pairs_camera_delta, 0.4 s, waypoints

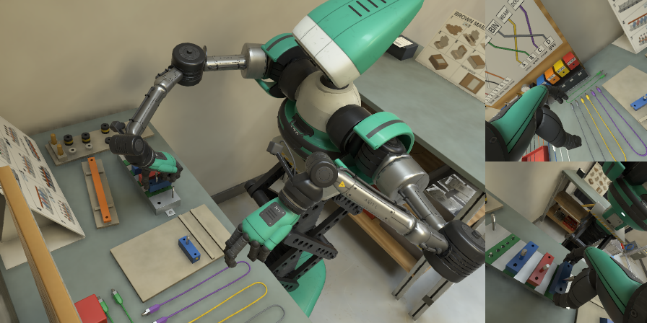R -239 55 1174, -18 71 68, 79 -32 53, 65, tips 15 7 124, 24 88 125, 6 88 126, -10 43 56, -22 42 51. L 15 175 818, -17 71 68, 80 -31 52, 80, tips 15 1 124, 24 -94 125, 7 -94 125, -10 -40 66, -22 -40 59. Base. Camera 1801, 16 -71 -68

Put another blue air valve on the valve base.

R: position x=-2 y=+9 z=+8 grip=-15 thumb thumb_x=+1 thumb_y=+15 thumb_z=-1 index index_x=-1 index_y=-8 index_z=+0 middle middle_x=+0 middle_y=-8 middle_z=-1 ring ring_x=+0 ring_y=+0 ring_z=+0 little little_x=+0 little_y=+0 little_z=+0 | L: position x=+0 y=+0 z=+0 grip=-1 index index_x=+0 index_y=+1 index_z=+0 middle middle_x=+0 middle_y=+1 middle_z=+0 ring ring_x=+0 ring_y=+0 ring_z=+0 little little_x=+0 little_y=+0 little_z=+0 | base forward=+0 left=+0 turn_left=+0.0
